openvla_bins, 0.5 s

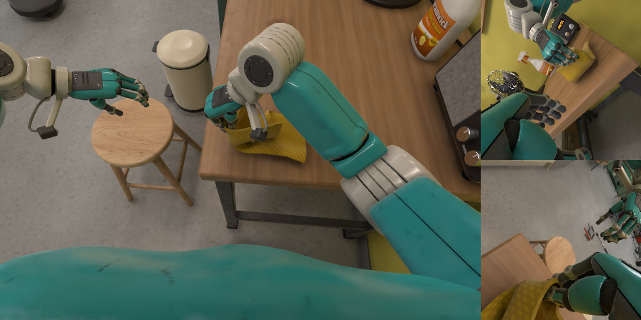R -23 -58 408, 15 35 92, -98 -5 18, 0, tips 11 24 84, 15 33 83, 2 30 84, -9 29 80, -18 30 73. L -189 -92 410, 27 24 93, -93 32 19, 42, tips 10 -5 82, 14 -57 83, 3 -57 83, -8 -57 80, -18 -58 72. Camera 414, 0 -41 -91

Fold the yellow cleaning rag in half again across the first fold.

109 137 152 126 169 115 1 128 128 128 128 128 128 128 128 128 128 128 128 128 128 128 128 128 128 128 128 128 170 128 128 128 128 128 128 128 128 128 128 128 128 128 128 128
